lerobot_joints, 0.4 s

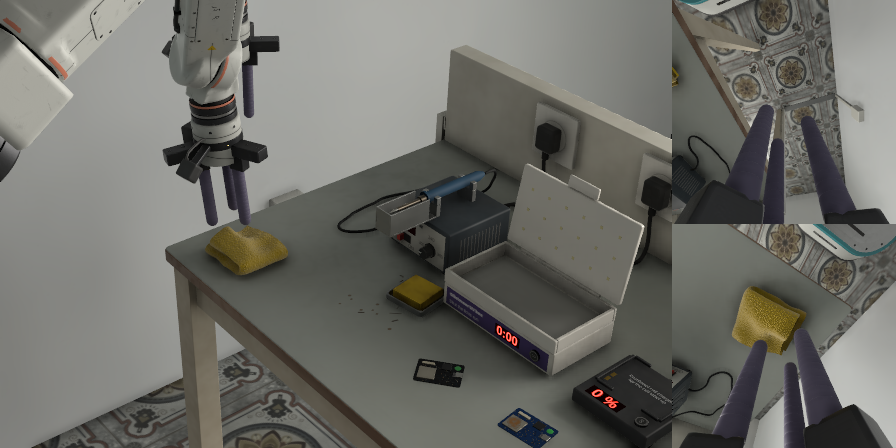R joints 125 -3 34 106 -49 -42 10, 520 -12 62, 7 -7 -100, -97 23 -8, 39. L joints 100 37 67 90 -57 -86 72, 647 174 112, 0 0 -100, 7 100 0, 40. Torso joints 703. Camera -214 -1190 919, 52 66 -54, 79 -62 1
{"right_j1.pos": 124.6, "right_j2.pos": -2.7, "right_j3.pos": 33.6, "right_j4.pos": 106.0, "right_j5.pos": -48.8, "right_j6.pos": -42.3, "right_j7.pos": 9.7, "right_grip.pos": 34, "left_j1.pos": 99.7, "left_j2.pos": 37.1, "left_j3.pos": 66.6, "left_j4.pos": 90.4, "left_j5.pos": -57.0, "left_j6.pos": -86.2, "left_j7.pos": 71.6, "left_grip.pos": 34, "t1.pos": 703.5}

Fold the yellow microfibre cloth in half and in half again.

{"right_j1.pos": 125.3, "right_j2.pos": -7.2, "right_j3.pos": 31.0, "right_j4.pos": 101.6, "right_j5.pos": -42.4, "right_j6.pos": -43.6, "right_j7.pos": 19.2, "right_grip.pos": 41, "left_j1.pos": 99.7, "left_j2.pos": 37.1, "left_j3.pos": 66.6, "left_j4.pos": 90.4, "left_j5.pos": -57.0, "left_j6.pos": -86.2, "left_j7.pos": 71.6, "left_grip.pos": 34, "t1.pos": 703.4}
